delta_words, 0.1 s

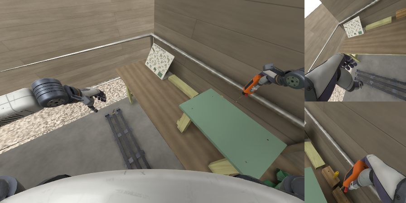R 577 403 436, -6 97 23, 49 -17 85, 37, tips 9 11 127, 20 63 127, -3 64 134, -10 41 57, -22 41 52. L -274 429 314, 0 100 0, -27 0 -96, 54, tips 15 -13 125, 21 -81 126, 4 -82 125, -13 -81 122, -27 -84 109. Base. Head 0 52. Camera 845, 0 79 62, 100 0 0

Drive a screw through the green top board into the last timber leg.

R right 16 down 58 away 3 cw 8 close 15t503527499i500484496m504485495r499500500l500500500 L right 0 close 1t501500500i501501500r500500500l500500500 B500500500 E499500
